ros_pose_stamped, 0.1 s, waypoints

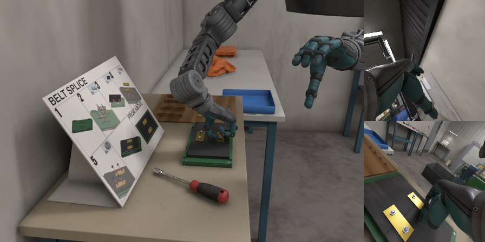R 458 -11 23, -6 -6 -100, -93 35 3, 4, tips 17 33 106, 18 61 108, 6 43 74, -10 40 66. L 539 324 299, 79 22 -57, -55 -15 -82, 96, tips 15 12 123, 21 -106 124, 4 -106 125, -13 -107 122. Base. Camera 1045 698 479, -49 -78 -39, -84 54 -2
right_pose: {position: {x: 0.4578, y: -0.0110, z: 0.0234}, orientation: {x: 0.568, y: -0.822, z: 0.010, w: 0.041}}
right_gripper: {position: 0.0045}
right_thumb: {thumb_x: 0.0174, thumb_y: 0.0329, thumb_z: 0.1063}
right_index: {index_x: 0.0183, index_y: 0.0614, index_z: 0.1082}
right_middle: {middle_x: 0.0063, middle_y: 0.0434, middle_z: 0.0740}
right_ring: {ring_x: -0.0099, ring_y: 0.0401, ring_z: 0.0656}
left_pose: {position: {x: 0.5386, y: 0.3245, z: 0.2993}, orientation: {x: -0.705, y: 0.538, z: -0.279, w: 0.370}}
left_gripper: {position: 0.0960}
left_thumb: {thumb_x: 0.0150, thumb_y: 0.0120, thumb_z: 0.1231}
left_index: {index_x: 0.0211, index_y: -0.1057, index_z: 0.1242}
left_middle: {middle_x: 0.0040, middle_y: -0.1062, middle_z: 0.1253}
left_ring: {ring_x: -0.0125, ring_y: -0.1069, ring_z: 0.1216}
base: {forward: 0.0000, left: 0.0000, turn_left: 0.000}

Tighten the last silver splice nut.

right_pose: {position: {x: 0.4584, y: -0.0104, z: 0.0242}, orientation: {x: 0.564, y: -0.825, z: 0.012, w: 0.043}}
right_gripper: {position: 0.0000}
right_thumb: {thumb_x: 0.0174, thumb_y: 0.0379, thumb_z: 0.1063}
right_index: {index_x: 0.0182, index_y: 0.0564, index_z: 0.1082}
right_middle: {middle_x: 0.0062, middle_y: 0.0437, middle_z: 0.0739}
right_ring: {ring_x: -0.0099, ring_y: 0.0402, ring_z: 0.0652}
left_pose: {position: {x: 0.5388, y: 0.3242, z: 0.2985}, orientation: {x: -0.705, y: 0.538, z: -0.279, w: 0.369}}
left_thumb: {thumb_x: 0.0150, thumb_y: 0.0119, thumb_z: 0.1231}
left_index: {index_x: 0.0211, index_y: -0.1056, index_z: 0.1242}
base: {forward: 0.0000, left: -0.0001, turn_left: 0.000}
